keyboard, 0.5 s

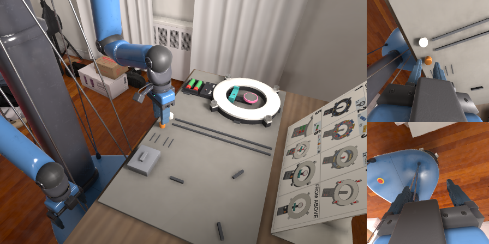R -370 839 416, 0 100 0, -47 0 -88, 94. L -60 578 636, 0 100 0, 60 0 -80, 32. Base. Camera 1393, 2 69 73, 100 -3 0

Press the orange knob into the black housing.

L> f6 s1
